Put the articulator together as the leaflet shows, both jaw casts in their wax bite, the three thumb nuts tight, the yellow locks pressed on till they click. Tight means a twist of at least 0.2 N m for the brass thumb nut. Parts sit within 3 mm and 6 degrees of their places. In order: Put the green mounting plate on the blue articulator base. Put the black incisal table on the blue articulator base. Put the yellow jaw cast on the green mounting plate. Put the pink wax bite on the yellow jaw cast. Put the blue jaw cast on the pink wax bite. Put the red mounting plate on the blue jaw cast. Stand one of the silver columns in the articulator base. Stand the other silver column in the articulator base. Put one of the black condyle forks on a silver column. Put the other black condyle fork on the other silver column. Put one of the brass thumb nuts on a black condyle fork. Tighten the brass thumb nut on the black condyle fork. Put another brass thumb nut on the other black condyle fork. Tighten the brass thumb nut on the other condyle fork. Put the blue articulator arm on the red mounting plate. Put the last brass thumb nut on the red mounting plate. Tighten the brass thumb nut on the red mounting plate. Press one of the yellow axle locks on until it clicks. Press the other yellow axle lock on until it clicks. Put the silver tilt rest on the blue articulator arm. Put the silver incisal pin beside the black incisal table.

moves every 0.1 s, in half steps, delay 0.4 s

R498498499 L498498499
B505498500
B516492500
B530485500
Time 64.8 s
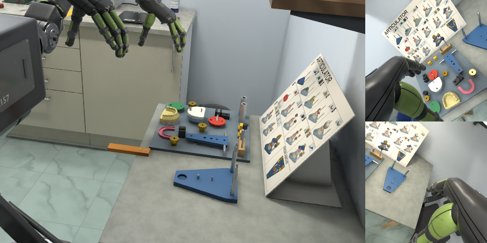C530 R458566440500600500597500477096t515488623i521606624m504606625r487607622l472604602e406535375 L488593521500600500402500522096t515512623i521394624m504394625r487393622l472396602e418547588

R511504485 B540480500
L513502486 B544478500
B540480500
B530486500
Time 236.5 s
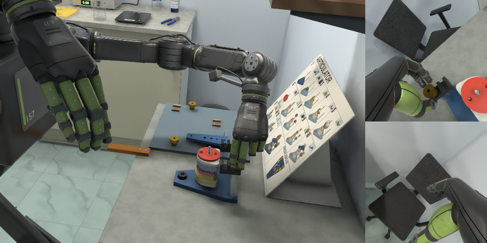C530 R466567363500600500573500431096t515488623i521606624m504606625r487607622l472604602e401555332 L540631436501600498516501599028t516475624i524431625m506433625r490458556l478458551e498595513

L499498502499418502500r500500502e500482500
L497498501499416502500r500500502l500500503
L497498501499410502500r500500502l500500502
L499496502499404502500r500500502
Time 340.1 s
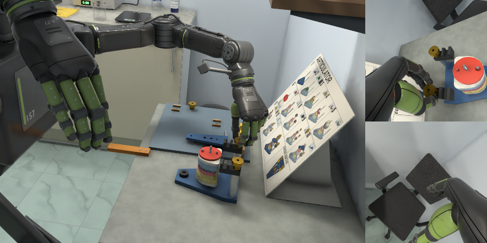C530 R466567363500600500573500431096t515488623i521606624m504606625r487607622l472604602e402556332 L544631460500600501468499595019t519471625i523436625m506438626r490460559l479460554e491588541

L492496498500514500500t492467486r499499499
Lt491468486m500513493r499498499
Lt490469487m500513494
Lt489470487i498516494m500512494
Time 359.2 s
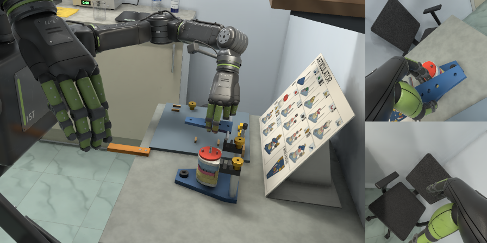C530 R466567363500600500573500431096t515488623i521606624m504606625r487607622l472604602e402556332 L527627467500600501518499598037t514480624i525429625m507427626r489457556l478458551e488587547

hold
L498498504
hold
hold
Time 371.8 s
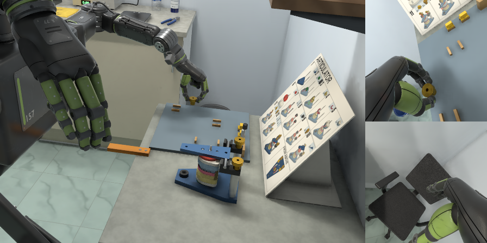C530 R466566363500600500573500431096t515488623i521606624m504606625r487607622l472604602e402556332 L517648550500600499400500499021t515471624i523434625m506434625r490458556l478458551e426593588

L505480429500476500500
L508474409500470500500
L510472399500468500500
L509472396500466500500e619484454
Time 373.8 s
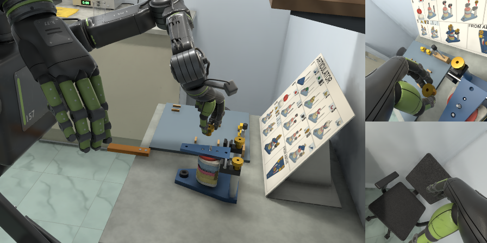C530 R466567363500600500573500431096t515488623i521606624m504606625r487607622l472604602e402556332 L524626462500600500446500416021t515471624i524435625m506434625r490457556l478458551e492563513

L498498504
hold
hold
hold
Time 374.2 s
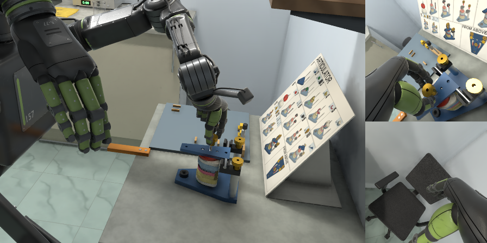C530 R466567362500600500573500431096t515488623i521606624m504606625r487607622l472604602e402555332 L525625450500600499458500409021t515471624i524435625m506434625r490457556l478458551e491561498

L498498504
L499498506
hold
L498496504
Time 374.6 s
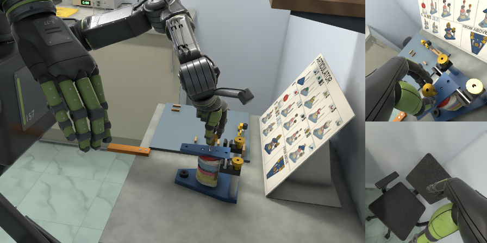C530 R466567363500600500573500431096t515488623i521606624m504606625r487607622l472604602e402556332 L525625451500600500458500409021t515471624i524435625m506434625r490457556l478458551e491561498

hold
hold
hold
L496502503
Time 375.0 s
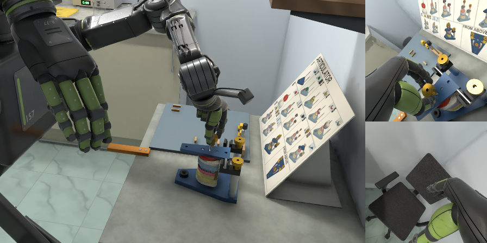C530 R466567363500600500573500431096t515488623i521606624m504606625r487607622l472604602e402556332 L525625451500600500458500409021t515471624i524435625m506434625r490457556l478458551e491561498

L496504503
L498504504
L499504502
L499506502
L499506502
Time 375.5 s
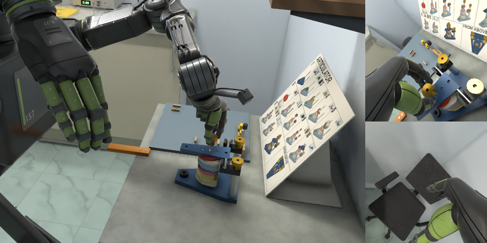C530 R466567363500600500573500431096t515488623i521606624m504606625r487607622l472604602e402556332 L525626451500600500458500409021t515471624i524435625m506434625r490457556l478458551e491561499

L498506504
L498508504
L498506504
L499502502
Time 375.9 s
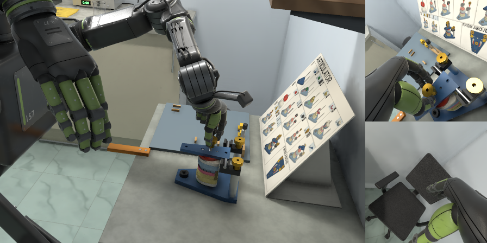C530 R466567363500600500573500431096t515488623i521606624m504606625r487607622l472604602e402556332 L525627451500600500458500409021t515471624i524435625m506434625r490457556l478458551e491562498

hold
hold
L498500504500516500500
L498500504500536500500
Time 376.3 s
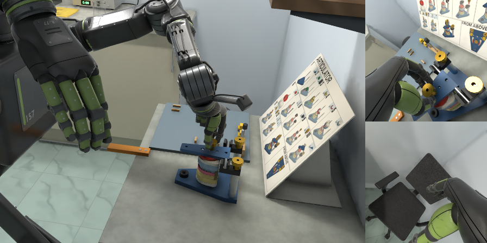C530 R466567363500600500573500431096t515488623i521606624m504606625r487607622l472604602e402556332 L525629451500600500458500409021t515471624i524435625m506435625r490457556l478458551e491563498

L498500504500562500500
L498500504500586500500e496482565
L500500504500596500500
L500500504500598500500e493496585
L500500504500598500500
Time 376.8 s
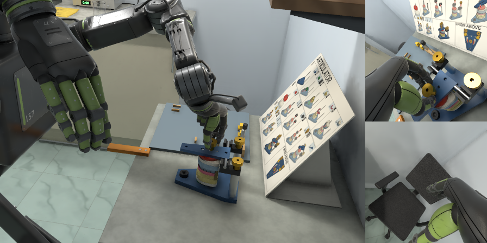C530 R466567363500600500573500431096t515488623i521606624m504606625r487607622l472604602e402556332 L525629451500600500447500415021t515471624i524435625m506435625r490457556l478458551e491562501

L500502504500598500500t499487497e489512590
L501502503500598500500
L501502503500596500500
L501502503499586502500e487524560
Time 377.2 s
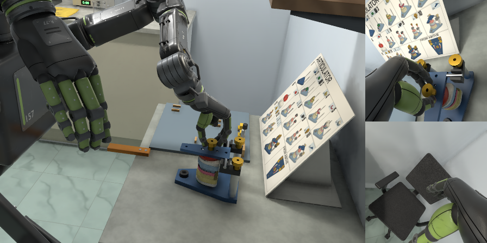C530 R466567363500600500573500431096t515488623i521606624m504606625r487607622l472604602e402556332 L525629451500600500405500470021t515471624i524435625m506435625r490457556l478458551e490560517

L501502503497578501500e488516543
L501502503497576501500
L501502503500574500500
L502500501500572500500e515570511
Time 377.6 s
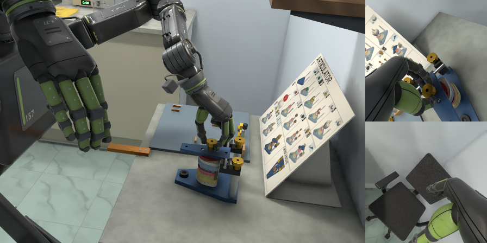C530 R466567363500600500573500431096t515488623i521606624m504606625r487607622l472604602e402556332 L524629451500600500410500543021t514471624i524436625m506435625r490457556l478458551e488564536

L500500500499576502500e522594499
L499502502499582502500e525592481
L500502500499588502500
L498500499501594503500
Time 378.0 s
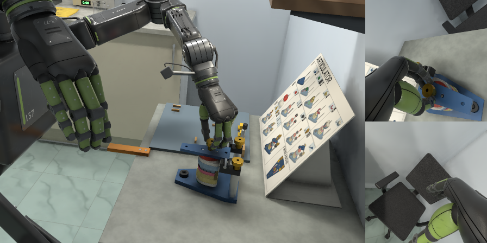C530 R466567363500600500573500431096t515488623i521606624m504606625r487607622l472604602e402556332 L525629451501600500449500586021t514471624i524436625m506435625r490457556l478458551e487569543

L498500499501588503500
L498500499499568502500
L496500498499544502500t499493498i499503499m500503499
L496500500501524503500t500499500i500501500m500501500
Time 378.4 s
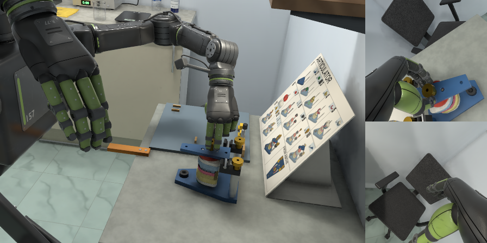C530 R466567363500600500573500431096t515488623i521606624m504606625r487607622l472604602e402556332 L525629452501600500508500600021t515471624i524436625m506435625r490457556l478458551e492586539

L497500501501510503500t500502500i500498500m500498500
L497500501501500503500t500504500i500496500m500496500
L497500501499486502500
L497498501500468500500i500499500e492494532
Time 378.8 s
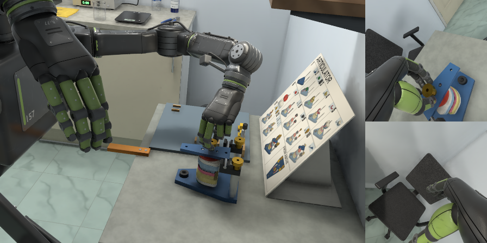C530 R466567363500600500573500431096t515488623i521606624m504606625r487607622l472604602e402556332 L525629451501600500556500583021t515471624i524435625m506435625r490457556l478458551e496590527

L498498504500448500500t500501500
L498498504500424500500i500500501r500500503l500501503
L498498504500412500500i500499500l500501504e476478564
L498498504498412499500r500501504l500501502
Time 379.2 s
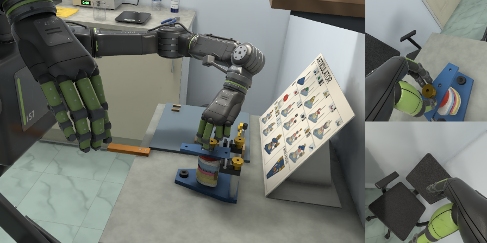C530 R466567363500600500573500431096t515488623i521606624m504606625r487607622l472604602e402556332 L525629451500600500556500583029t515475625i524432625m506432625r490457556l478458551e496590527

L499498502498414499500r500503506l501502503
L497498501499418502500r500503504l501501503
L497496501500420500500r500502503l501501503
L499498502498416499500r500500502
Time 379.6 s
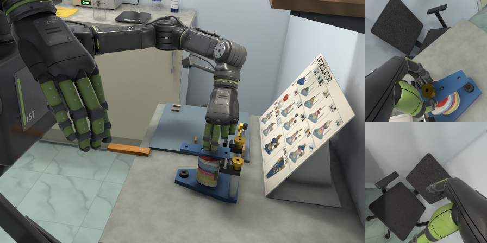C530 R466567363500600500573500431096t515488623i521606624m504606625r487607622l472604602e402556332 L525630451500600501507499600030t515476625i524432625m506431625r490457558l478459554e492587539

L500498500498414499500l500500502
L500498500500410500500r500499502
L499496502500406500500r500500501
L497498501500404500500
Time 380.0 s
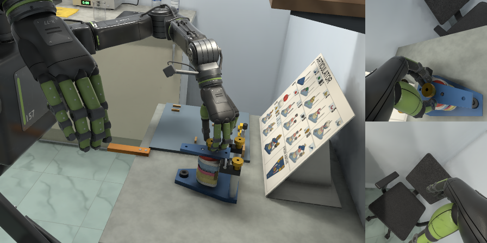C530 R466567363500600500573500431096t515488623i521606624m504606625r487607622l472604602e402556332 L525629451500600500447500585030t515476625i524431625m506431625r490460564l479461557e489580544

L497498501500402500500
L497498501500402500500e517486407
L497498501500404500500
L497498501502404501500e500468405
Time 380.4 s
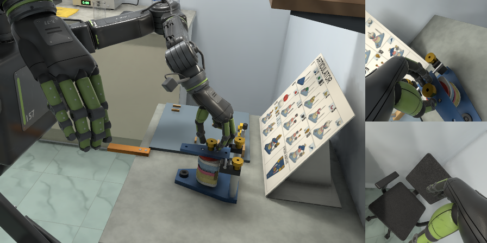C530 R466567363500600500573500431096t515488623i521606624m504606625r487607622l472604602e402556332 L525629451500600499406500533030t515476625i524431625m506431625r490460566l479461559e491575536

L495498502501402503500e489450402
L497494501500414500500e488468422
L497496501500436500500e492486443
L496498503499458502500t500494500i500504501m501505500e493490463
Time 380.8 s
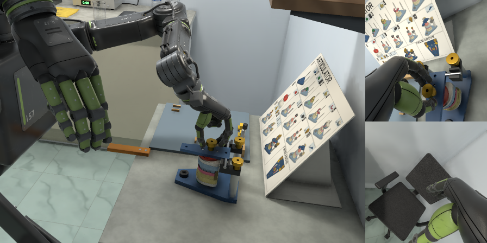C530 R466567363500600500573500431096t515488623i521606624m504606625r487607622l472604602e402556332 L525629451501600498408500461030t515476625i524431625m506431625r490460566l479461559e495572518

L498498504500478500500
L498498504500492500500t500494500i499505500m500505500
Lt501496499i499502499m500501499
Lt501491497i499503498m499503498r500500498l500500499
